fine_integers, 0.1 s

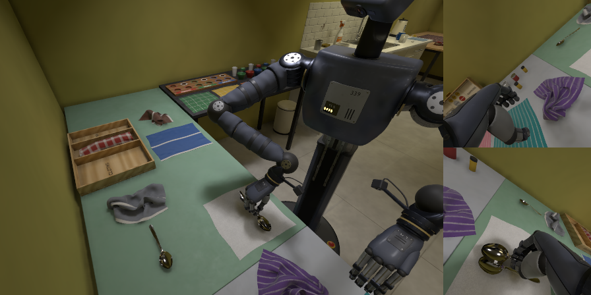R 433 -82 51, 1 3 -100, 88 -47 0, 0, tips 15 41 124, 21 51 124, 4 52 124, -10 40 109, -21 39 59. L 482 251 188, 17 0 -99, -95 27 -16, 60, tips 15 -10 124, 21 -84 126, 4 -84 125, -12 -84 121, -27 -87 109. Base. Camera 890 148 732, -59 -53 -61, -68 74 2
43275,-8228,5087,-26725,-16100,-450,0,1532,4105,12367,2137,5132,12405,419,5224,12383,-1036,4026,10874,-2139,3946,5935,48170,25091,18786,-18131,23919,-1558,5970,1513,-964,12448,2103,-8421,12568,423,-8447,12540,-1242,-8437,12130,-2747,-8686,10911,0,0,0

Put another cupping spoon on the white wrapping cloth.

42148,-8133,4375,-26720,-16100,-432,0,1632,4205,12267,2037,5132,12405,420,5171,12357,-1037,4023,10881,-2134,3893,5958,48177,25091,18766,-18133,23922,-1561,5995,1516,-946,12446,2100,-8440,12568,429,-8484,12526,-1236,-8440,12118,-2781,-8725,10898,-1,0,-5
